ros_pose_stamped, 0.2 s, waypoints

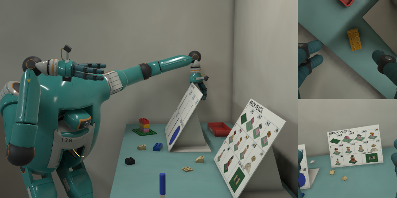R 457 -59 411, 58 81 -7, 80 -58 -12, 126, tips 0 -75 146, 12 74 147, -12 74 147. L 95 796 164, 6 4 -100, 5 -100 -3, 72, tips 0 45 146, 12 -44 147, -12 -44 147. Base. Camera 1648 -800 548, -77 62 -17, 63 78 -1
right_pose: {position: {x: 0.4569, y: -0.0592, z: 0.4111}, orientation: {x: -0.669, y: -0.296, z: -0.586, w: 0.348}}
right_gripper: {position: 0.1261}
right_thumb: {thumb_x: 0.0000, thumb_y: -0.0749, thumb_z: 0.1456}
right_index: {index_x: 0.0115, index_y: 0.0736, index_z: 0.1467}
right_middle: {middle_x: -0.0115, middle_y: 0.0736, middle_z: 0.1467}
left_pose: {position: {x: 0.0953, y: 0.7958, z: 0.1638}, orientation: {x: -0.999, y: -0.023, z: -0.032, w: 0.018}}
left_gripper: {position: 0.0718}
left_thumb: {thumb_x: 0.0000, thumb_y: 0.0450, thumb_z: 0.1456}
left_index: {index_x: 0.0115, index_y: -0.0440, index_z: 0.1468}
left_middle: {middle_x: -0.0115, middle_y: -0.0437, middle_z: 0.1466}
base: {forward: 0.0000, left: 0.0000, turn_left: 0.000}

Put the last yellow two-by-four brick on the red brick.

right_pose: {position: {x: 0.4568, y: -0.0593, z: 0.4112}, orientation: {x: -0.669, y: -0.296, z: -0.586, w: 0.348}}
left_pose: {position: {x: 0.0920, y: 0.7839, z: 0.0841}, orientation: {x: -0.987, y: -0.158, z: 0.003, w: -0.001}}
left_gripper: {position: 0.0723}
left_thumb: {thumb_x: 0.0000, thumb_y: 0.0452, thumb_z: 0.1459}
left_index: {index_x: 0.0115, index_y: -0.0444, index_z: 0.1469}
left_middle: {middle_x: -0.0115, middle_y: -0.0441, middle_z: 0.1466}
base: {forward: -0.0003, left: 0.0004, turn_left: -0.001}
